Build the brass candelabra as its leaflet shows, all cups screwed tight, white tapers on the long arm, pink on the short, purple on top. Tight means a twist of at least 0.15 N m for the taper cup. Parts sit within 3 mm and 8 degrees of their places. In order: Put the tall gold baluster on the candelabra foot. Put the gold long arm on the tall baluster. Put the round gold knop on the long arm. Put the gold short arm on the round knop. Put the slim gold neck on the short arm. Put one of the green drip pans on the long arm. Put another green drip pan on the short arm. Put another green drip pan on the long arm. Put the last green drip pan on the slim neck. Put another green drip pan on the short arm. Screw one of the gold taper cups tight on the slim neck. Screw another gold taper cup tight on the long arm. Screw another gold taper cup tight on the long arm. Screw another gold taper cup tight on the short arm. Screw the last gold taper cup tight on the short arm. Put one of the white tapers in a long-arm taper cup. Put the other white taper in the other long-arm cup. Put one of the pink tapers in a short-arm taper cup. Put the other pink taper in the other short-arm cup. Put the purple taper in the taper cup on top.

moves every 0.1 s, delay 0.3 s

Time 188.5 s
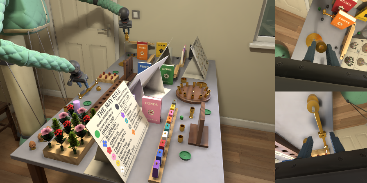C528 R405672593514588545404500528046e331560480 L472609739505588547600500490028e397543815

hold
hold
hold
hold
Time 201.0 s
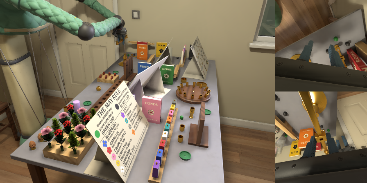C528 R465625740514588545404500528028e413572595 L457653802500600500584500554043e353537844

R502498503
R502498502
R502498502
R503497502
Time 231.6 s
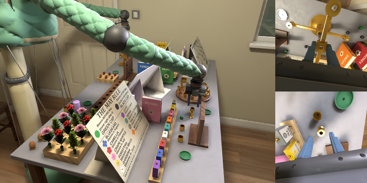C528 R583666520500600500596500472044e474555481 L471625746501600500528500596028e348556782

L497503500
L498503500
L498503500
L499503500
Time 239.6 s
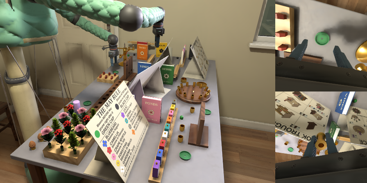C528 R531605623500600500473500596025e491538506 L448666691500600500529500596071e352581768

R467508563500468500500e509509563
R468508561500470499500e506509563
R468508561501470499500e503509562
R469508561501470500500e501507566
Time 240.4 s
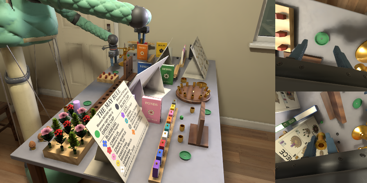C528 R507613672500600500410500543025e497542547 L448666691500600500529500596071e352581768

R469508558501475500500
R468509558501476499500
R468509558501477499500
R468508558501479500500
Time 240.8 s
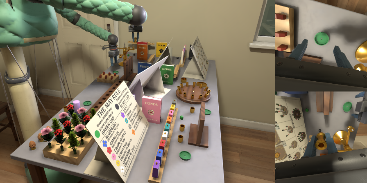C528 R493618701500600500400500500025e493544579 L448666692500600499529500596071e352581768

R472506553500482500500
R474505546501485500500
R479504537501488499500
R485502526501492499500 L500498498
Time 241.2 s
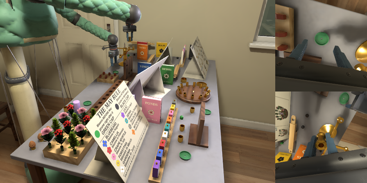C528 R480622726500600500405500469025e484546604 L448666692500600499529500596071e353581768

R488501519500494500500
R494500508
hold
hold
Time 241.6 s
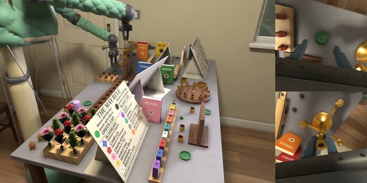C528 R473624741500600500411500454025e478546615 L448666691500600499529500596071e353581768

hold
R499498499
hold
R499498498 L499498498
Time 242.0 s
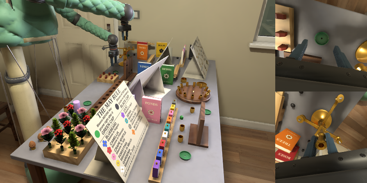C528 R472625743500600500412500452025e476546617 L448666691500600500529500596071e353581768

R500499497
L500498497
L500499498
hold
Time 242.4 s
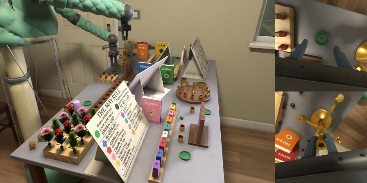C528 R471625743500600500412500452025e476546618 L448666691500600499529500596071e353581768

hold
L502509500
L505520501
L505529500
L504531500
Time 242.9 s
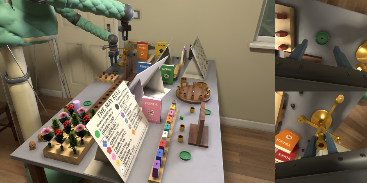C528 R472625743500600500412500452025e476546617 L449666691500600499529500596071e353582767

L502528499
L500522500
L499514500
L499508499
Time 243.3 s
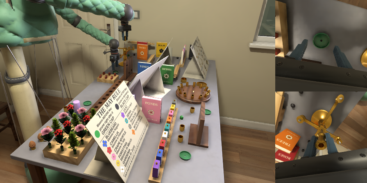C528 R472625743500600500412500452025e476546617 L451677692500600499529501596071e354586764

L499503499
hold
hold
L500498498501500500474
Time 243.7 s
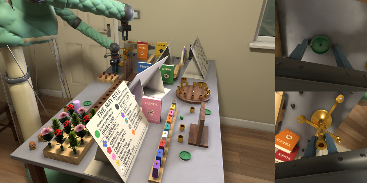C528 R472625743500600500412500452025e476546617 L451685692500600499529500596071e354589762

hold
L499498499500500500500
L499499499
hold
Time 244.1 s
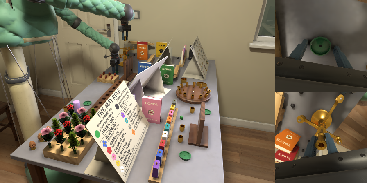C528 R472625743500600500412500452025e476546617 L451685692500600500529500596071e354589762

hold
hold
hold
R499498499
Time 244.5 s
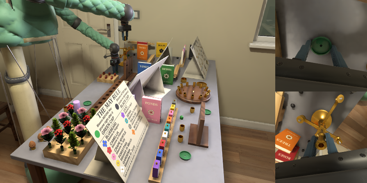C528 R472625743500600500412500452025e476546617 L451685692500600500529500596054e354589762

R498498501
R497499503
R496500503
R497502502
R498503501
R498503500
R498503499
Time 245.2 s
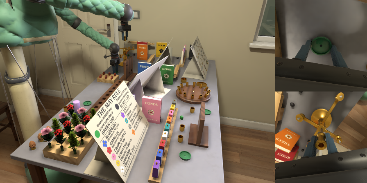C528 R471625744500600500412500452025e475546619 L451685692500600500529500596054e354589762

R499504499
R499504499
R499504499
R499503499
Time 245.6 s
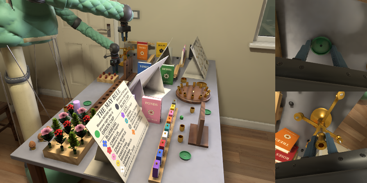C528 R470628745500600500412500452025e474548620 L451685692500600500529500596054e354589762

R499504499
R499504499
R499504499
R499503498
